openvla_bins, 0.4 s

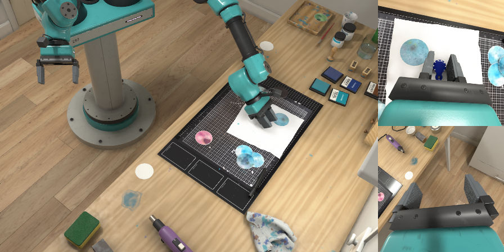R -409 -145 1210, 3 100 -3, -100 2 -8, 93. L 302 -17 1453, 58 77 25, -61 62 -49, 30. Camera 1175, 5 -60 -80

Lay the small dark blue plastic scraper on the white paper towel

128 128 128 128 128 128 252 128 131 131 128 128 128 70
